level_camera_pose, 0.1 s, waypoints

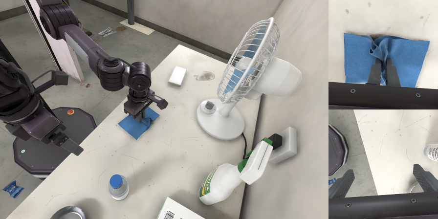R -208 398 187, 21 98 3, 80 -15 -59, 110. L -24 518 346, 3 100 -2, -57 0 -82, 7. Camera 1333, 11 79 61, 99 -13 0
R448599297521598503580485441110 L494630337503600498443500418007

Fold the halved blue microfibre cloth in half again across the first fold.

R448599297520598504580486441110 L492618337509599493438500421003
